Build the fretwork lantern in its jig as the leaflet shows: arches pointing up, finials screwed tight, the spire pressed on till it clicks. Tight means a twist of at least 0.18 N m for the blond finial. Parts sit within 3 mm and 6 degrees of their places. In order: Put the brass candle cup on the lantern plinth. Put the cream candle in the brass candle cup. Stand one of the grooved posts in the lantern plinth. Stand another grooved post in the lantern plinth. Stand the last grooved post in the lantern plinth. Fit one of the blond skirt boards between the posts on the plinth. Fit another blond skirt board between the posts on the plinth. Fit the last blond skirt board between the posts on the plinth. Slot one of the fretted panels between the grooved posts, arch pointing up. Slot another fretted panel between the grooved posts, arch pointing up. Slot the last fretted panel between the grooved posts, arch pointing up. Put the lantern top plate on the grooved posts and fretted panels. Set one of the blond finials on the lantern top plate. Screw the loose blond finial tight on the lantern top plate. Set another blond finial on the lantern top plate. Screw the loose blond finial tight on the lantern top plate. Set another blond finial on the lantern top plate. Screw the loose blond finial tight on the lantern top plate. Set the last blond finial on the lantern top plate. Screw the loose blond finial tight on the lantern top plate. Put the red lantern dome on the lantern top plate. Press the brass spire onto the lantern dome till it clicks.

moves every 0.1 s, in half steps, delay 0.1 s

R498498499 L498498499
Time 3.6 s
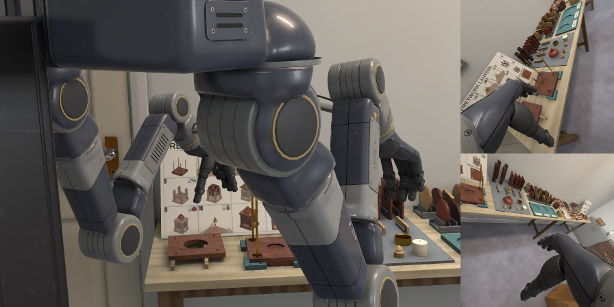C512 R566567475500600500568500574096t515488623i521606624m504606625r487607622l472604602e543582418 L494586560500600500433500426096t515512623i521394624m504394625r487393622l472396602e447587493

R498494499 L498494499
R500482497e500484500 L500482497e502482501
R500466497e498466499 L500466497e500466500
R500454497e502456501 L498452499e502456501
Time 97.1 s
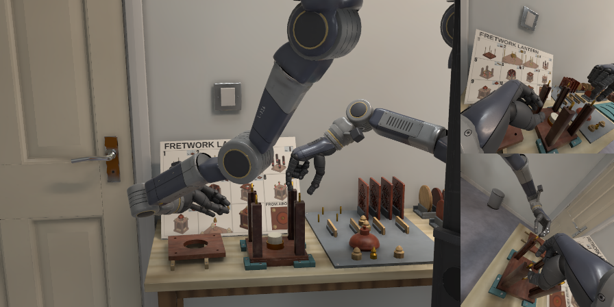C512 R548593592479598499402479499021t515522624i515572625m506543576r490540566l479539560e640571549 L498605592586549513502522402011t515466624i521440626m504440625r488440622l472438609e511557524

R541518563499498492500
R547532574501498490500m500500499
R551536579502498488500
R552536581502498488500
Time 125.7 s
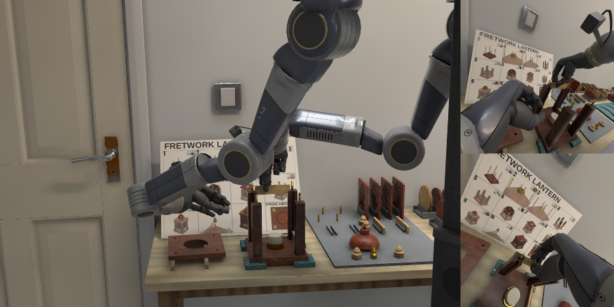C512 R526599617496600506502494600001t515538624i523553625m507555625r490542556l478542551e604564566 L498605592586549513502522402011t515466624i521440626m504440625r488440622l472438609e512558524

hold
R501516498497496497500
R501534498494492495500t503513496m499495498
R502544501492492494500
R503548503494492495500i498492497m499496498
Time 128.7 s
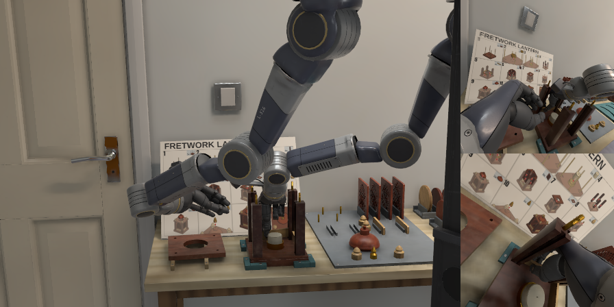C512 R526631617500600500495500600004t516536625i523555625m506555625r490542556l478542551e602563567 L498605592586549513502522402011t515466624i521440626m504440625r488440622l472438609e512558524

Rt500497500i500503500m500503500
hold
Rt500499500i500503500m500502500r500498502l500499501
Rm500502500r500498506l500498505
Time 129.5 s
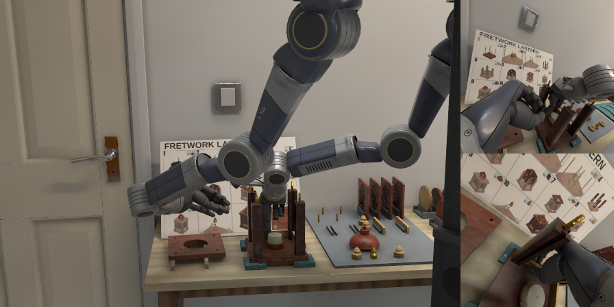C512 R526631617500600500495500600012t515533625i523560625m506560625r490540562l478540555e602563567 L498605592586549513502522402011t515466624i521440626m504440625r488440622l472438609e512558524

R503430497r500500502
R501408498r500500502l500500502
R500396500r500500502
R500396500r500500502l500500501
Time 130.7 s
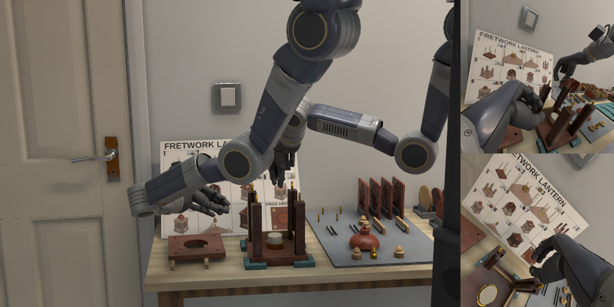C512 R539599628500600500470500595012t515533625i523560625m506560625r490540566l479539559e617568566 L498605592586549513502522402011t515466624i521440626m504440625r488440622l472438609e512558524

R567518554502462501500
R568518550502462501500
R569518542500464500500
R570516538500464500500
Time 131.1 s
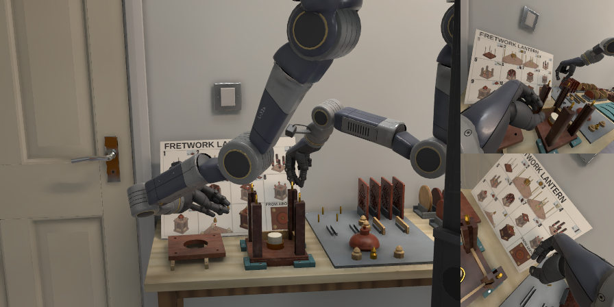C512 R554603639500600500445500584012t515533625i523560625m506560625r490540566l479539559e624570565 L498605592586549513502522402011t515466624i521440626m504440625r488440622l472438609e512558524

R572516532500462500500
R574518524500462500500
R574518515502462501500
R570518507503462500500
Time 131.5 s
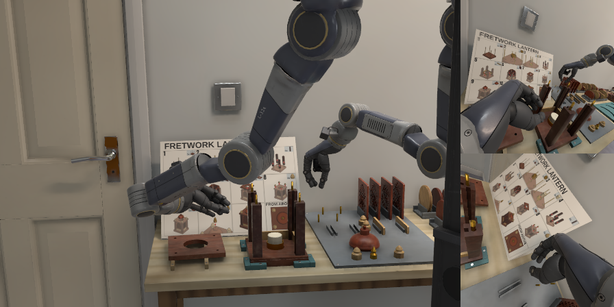C512 R569607646500600500424500565012t515533625i523560625m506560625r490540566l479539559e628570564 L498605592586549513502522402011t515466624i521440626m504440625r488440622l472438609e512558524

R569520498501462498500
R569520493500462500500
R571520487500462500500
R571520481500462500500
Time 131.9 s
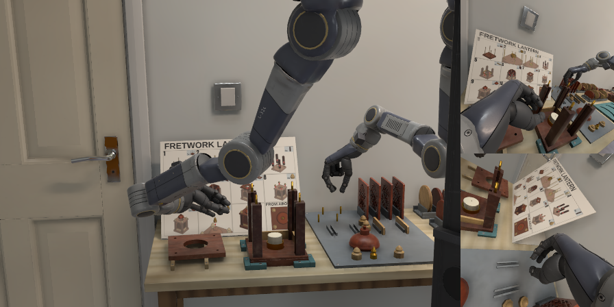C512 R584611646499600500409499541012t515533625i523560625m506560625r490540566l479539559e629571564 L498605592586549513502522402011t515466624i521440626m504440625r488440622l472438609e512558524

R572520477498464499500
R573520473498464499500
R573524473500462500500
R572532474500462500500
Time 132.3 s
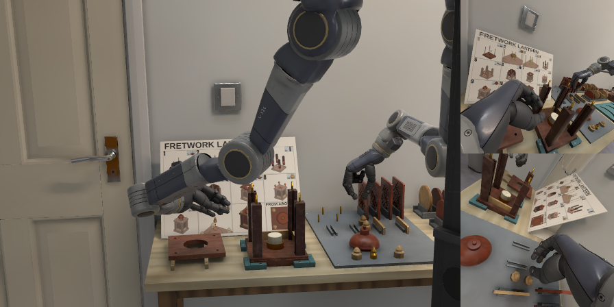C512 R600616641499600500401499515012t515533625i523560625m506560625r490540566l479539559e631571565 L498605592586549513502522402011t515466624i521440626m504440625r488440622l472438609e512558524

R558538481501470498500
R537546487501480498500
R519536493498490499500
R508514496
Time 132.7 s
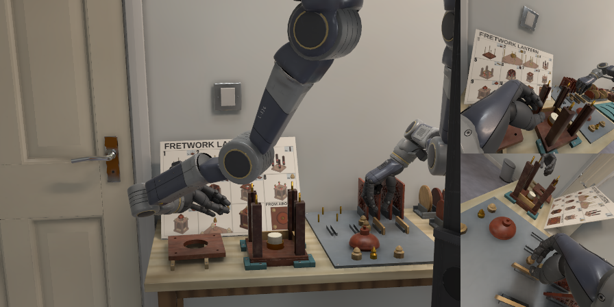C512 R611625637499600500400499495012t515533625i523560625m506560625r490540566l479539559e631570567 L498605592586549513502522402011t515466624i521440626m504440625r488440622l472438609e512558524

hold
hold
hold
hold
hold
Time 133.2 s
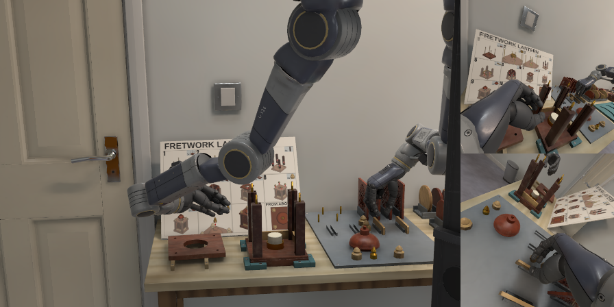C512 R611626637500600500400500495012t515533625i523560625m506560625r490540566l479539559e631570567 L498605592586549513502522402011t515466624i521440626m504440625r488440622l472438609e512558524

R500500500
R498500499
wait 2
R501502498i501501500m501501500
R501514498t500497500i501504500m501504500
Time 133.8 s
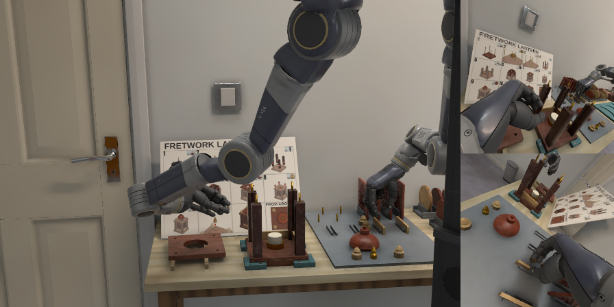C512 R611626637500600500400500495012t515533625i523560625m506560625r490540566l479539559e631570567 L498605592586549513502522402011t515466624i521440626m504440625r488440622l472438609e512558524

R501526498
R503532497m500502500
R501530498503500500500
R501526498
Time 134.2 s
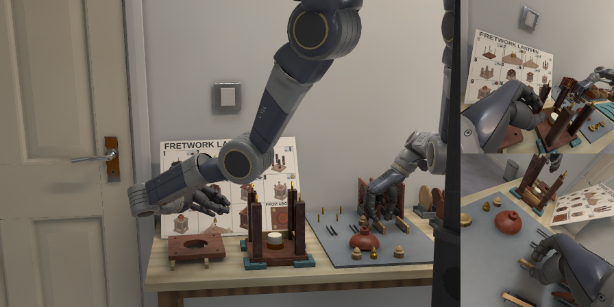C512 R611632637500600500400500495018t515530625i524563625m507564625r490540566l479539559e631570568 L498605592586549513502522402011t515466624i521440626m504440625r488440622l472438609e512558524

R500522497
R501514498
hold
hold
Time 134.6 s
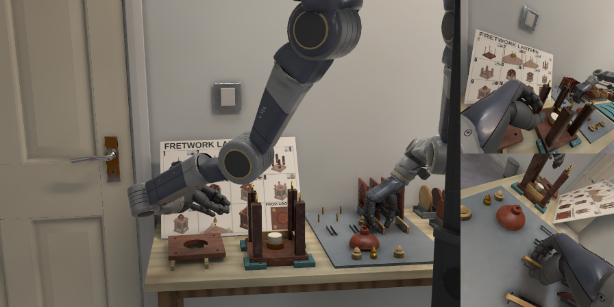C512 R611636637500600501400500495018t515530625i524564625m507564625r490540566l479539559e631570568 L498605592586549513502522402011t515466624i521440626m504440625r488440622l472438609e512558524

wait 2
Rt500506500i499496500m500495500
hold
Rt500506500i500496500m500495500
Rt500505500i500496500m500495500
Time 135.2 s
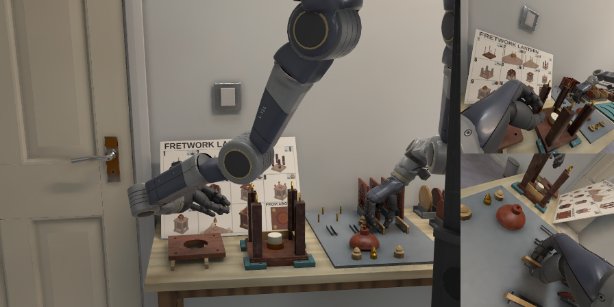C512 R611636637500600501400500495010t515535625i523560625m507559625r490540566l479539559e631570568 L498605592586549513502522402011t515466624i521440626m504440625r488440622l472438609e512558524

Rt500505500i500496500m500495500
Rt500505499i500496500m500500499
Rt500501499i500495500
Rt501507498i499498499m499495498r500500499
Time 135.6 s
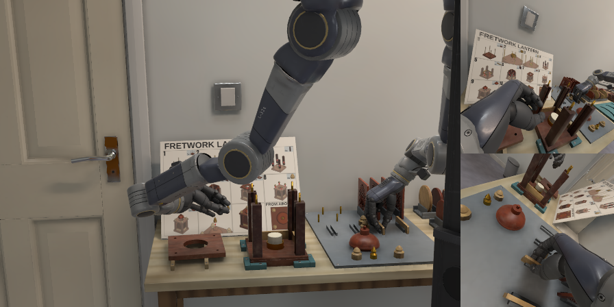C512 R611636637500600501400500495004t515539625i524557626m507558626r490540566l479539559e631570568 L498605592586549513502522402011t515466624i521440626m504440625r488440622l472438609e512558524

Rt501514495i498495497m499491497r500500497l501501498
Rt502520493i498493496m499489496
R501500498t502517494i499492497r500500497l501501497
Rr500500497
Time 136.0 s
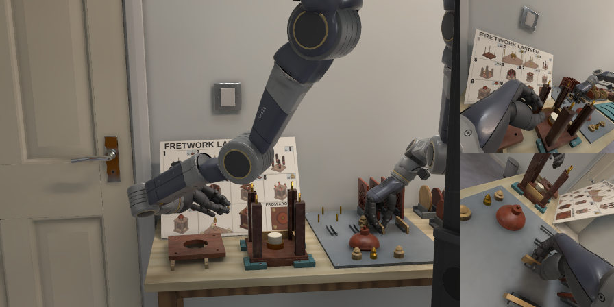C512 R611636637500600501400500495001t515541624i523557625m506558626r490540563l479539557e631570568 L498605592586549513502522402011t515466624i521440626m504440625r488440622l472438609e512558524

R500488497r500500497l500500498
R497466495i498492497m499489495r500500497l500500498
R485448487
R465442476r500501497l500501498
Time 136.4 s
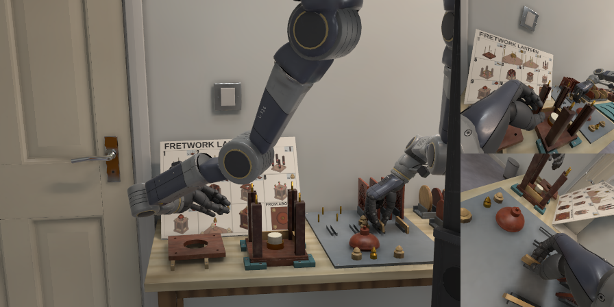C512 R610631636500600501400500495001t515540624i524557625m506556625r490540560l479540555e631571565 L498605593586549513502522402011t515466624i521440626m504440625r488440622l472438609e512558524

R447442460499498502500
R432444450m500491496r500501498l500501498
R424448444500500503500
R420452443r499501498l500501498
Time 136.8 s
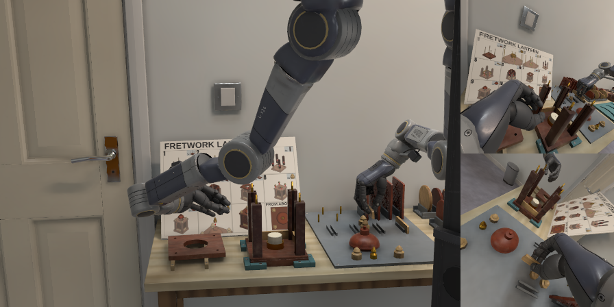C512 R597619628500600501400500494001t515540624i523557625m506556625r490541557l479541552e633571556 L498605592586549513502522402011t515466624i521440626m504440625r488440622l472438609e512558524

R420456443500500503500
R421456444499500504500
R420456446
R416456450
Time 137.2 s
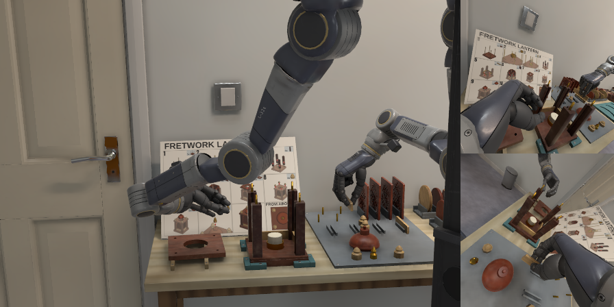C512 R580609615498600501400498494001t515540624i523557625m506556625r490542556l478542551e636571551 L498605592586549513502522402011t515466624i521440626m504440625r488440622l472438609e512558524

R412454455500498503500
R411452459
R410452464500500503500
R409450468499500504500
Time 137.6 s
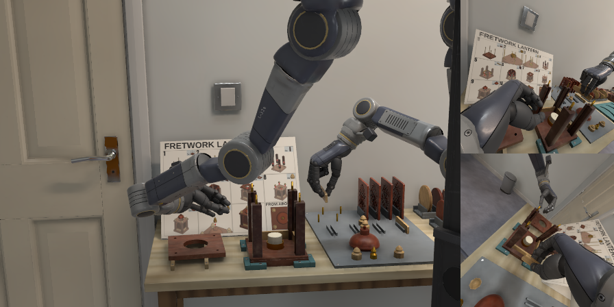C512 R560599606497600501400497493001t515540624i523557625m506556625r490542556l478542551e634571556 L498605592586549513502522402011t515466624i521440626m504440625r488440622l472438609e512558524

R407450474
R406450481500500503500
R406452484t500516494m499491495r500501500
R409458486500500503500
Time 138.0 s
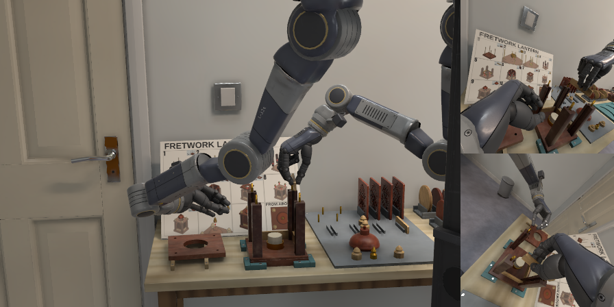C512 R539588601495600500400495493001t516540624i523557625m506555625r490542556l478542551e623569568 L498605592586549513502522402011t515466624i521440626m504440625r488440622l472438609e512558524

R418474488500500506500
R431494489
R448516490
R468534494
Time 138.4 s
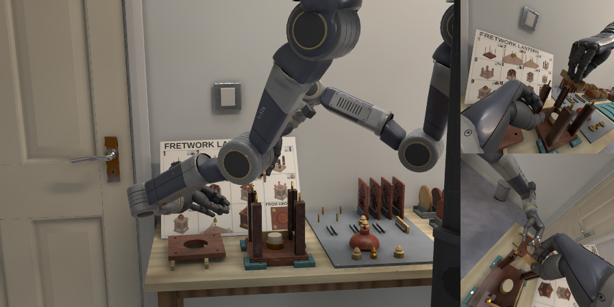C512 R521584598494600501400494493001t515540624i523557625m506555625r490543556l478542551e614566574 L498605592586549513502522402011t515466624i521440626m504440625r488440622l472438609e512558524

R487544497
R500546497
R504534498
hold
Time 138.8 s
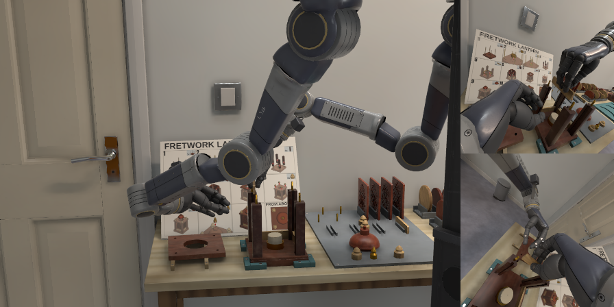C512 R518594598493600500400494493001t515540624i523557625m506555625r490543556l478542551e615567573 L498605592586549513502522402011t515466624i521440626m504440625r488440622l472438609e512558524

R503502500
hold
hold
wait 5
R506498500
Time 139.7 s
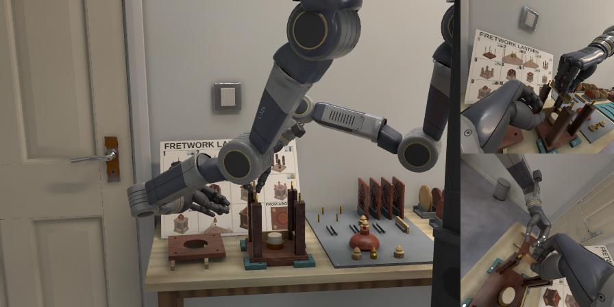C512 R518595598493600501400493493001t515540624i523557625m506555625r490543556l478542551e615567572 L498605592586549513502522402011t515466624i521440626m504440625r488440622l472438609e512558524

hold
Rt499516494i499491497
hold
hold
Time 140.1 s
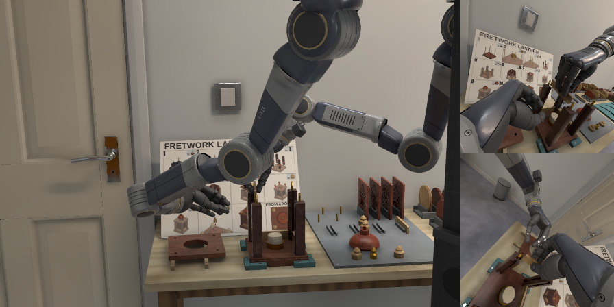C512 R518595598493600501400493493001t515540625i524556625m506555625r490543556l478542551e616567572 L498605592586549513502522402011t515466624i521440626m504440625r488440622l472438609e512558524

R501500498500492500500
R500502497500486500500
R500502497501486498500
R501500498501488498500
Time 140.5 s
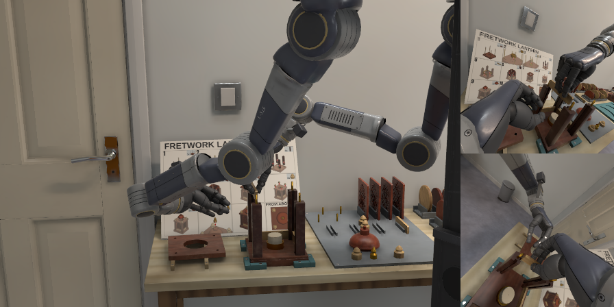C512 R518595598494600501401494486001t514540625i524556625m506555625r490543556l478542551e615566574 L498605592586549513502522402011t515466624i521440626m504440625r488440622l472438609e512558524

R503500497
hold
hold
hold
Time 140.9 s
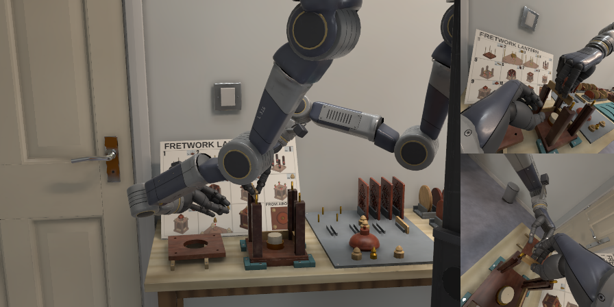C512 R518595597494600500402494483001t514540625i524556625m506555625r490543556l478542551e614566574 L498605592586549513502522402011t515466624i521440626m504440625r488440622l472438609e512558524

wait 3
R503500500500506500500
R503500500501512498500
R503498500500514497500
R501498498500512497500
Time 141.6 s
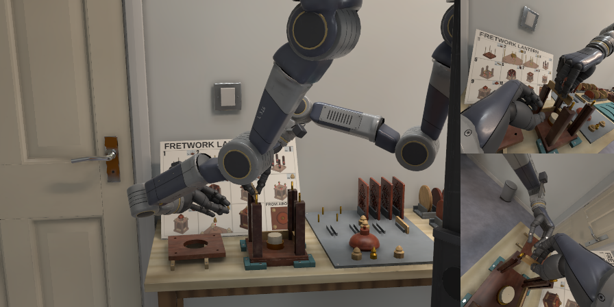C512 R518596598495600501401495489001t514540625i524556625m506555625r490543556l478542551e615566573 L498605592586549513502522402011t515466624i521440626m504440625r488440622l472438609e512558524

hold
hold
hold
hold
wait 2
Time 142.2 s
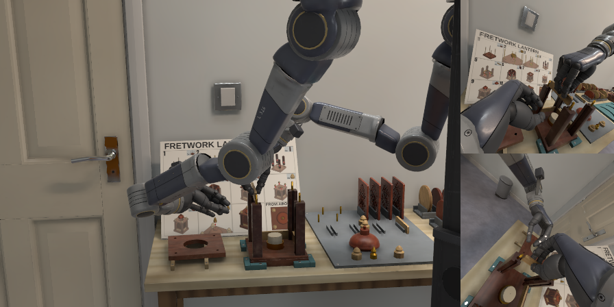C512 R518595598496600501400496493001t514540625i524556625m506555625r490543556l478542551e614566573 L498605592586549513502522402011t515466624i521440626m504440625r488440622l472438609e512558524

hold
R504500498
R504502498
R504504498
R504506498
R503508500
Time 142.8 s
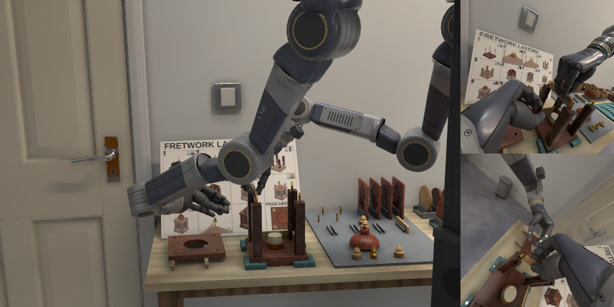C512 R518597597496600501400496493001t514540625i524556625m506555625r490543556l478542551e615567573 L498605592586549513502522402011t515466624i521440626m504440625r488440622l472438609e512558524

R503508500
R503508500
R503508500
R503506500
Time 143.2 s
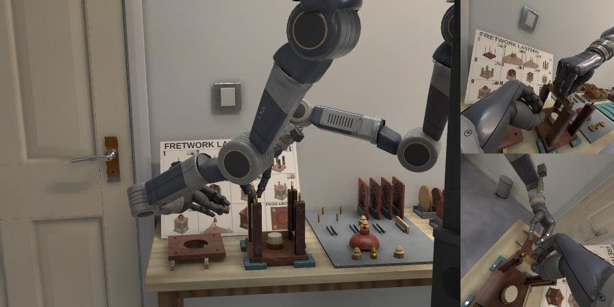C512 R518599598496600501400496493001t514540625i524556625m506556625r490543556l478542551e615567572 L498605592586549513502522402011t515466624i521440626m504440625r488440622l472438609e512558524

hold
R503500497
hold
hold
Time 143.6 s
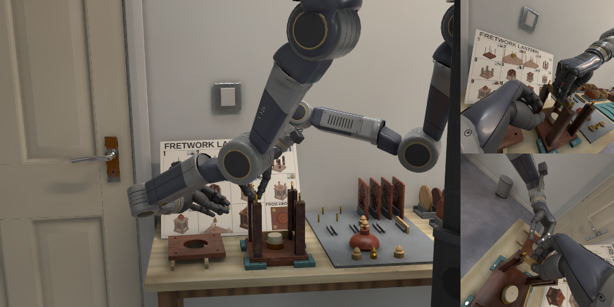C512 R518599597496600501400496493001t514540625i524556625m506556625r490543556l478542551e615567572 L498605592586549513502522402011t515466624i521440626m504440625r488440622l472438609e512558524

R503498500
hold
R503508500t501515494i498492497
R501524498500500497500
R501538498500502494500t501515495
R501546498500502494500t501515495i498493497m500492496
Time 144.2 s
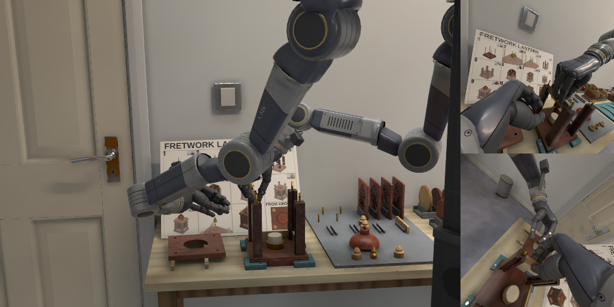C512 R518603597497600501400498493001t514539624i523556625m506555625r490543556l478542551e615567572 L498605592586549513502522402011t515466624i521440626m504440625r488440622l472438609e512558524

R501554498498502496500t501514495
R504566498
R504572498
R501576498
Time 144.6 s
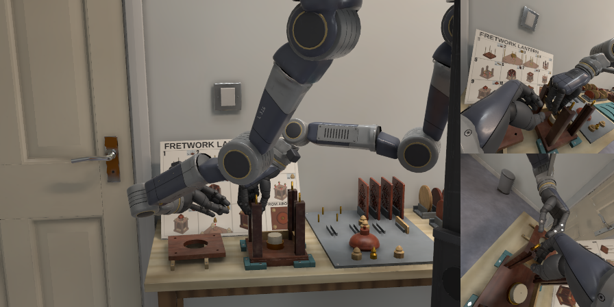C512 R518616597500600500400500494001t514539625i522555625m506555625r490543556l478542551e615567572 L498605592586549513502522402011t515466624i521440626m504440625r488440622l472438609e512558524

R500568500i500494498m500493497
R500550500
R503532500
R503520500502500501500
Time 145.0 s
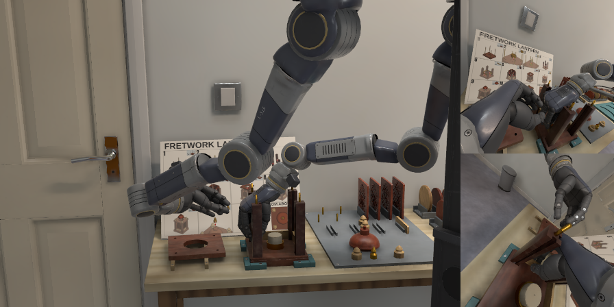C512 R518629597500600500400500494001t514539625i524555625m507555625r490543556l478542551e614567572 L498605592586549513502522402011t515466624i521440626m504440625r488440622l472438609e512558524

R503512500
hold
hold
Rt500511496i499495498m499495497
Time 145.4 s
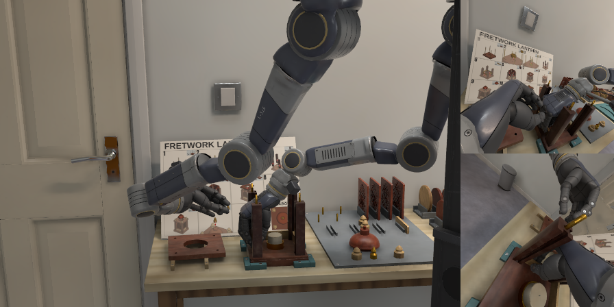C512 R518632597500600500400500494001t514539625i524555625m507555625r490543556l478542551e614566572 L498605592586549513502522402011t515466624i521440626m504440625r488440622l472438609e512558524

Rt500504499i500498499m500498499
Rt500499500i500501500m500501500
Rt500498500i500502500m500502500
Rt500497500i500504500m500503500
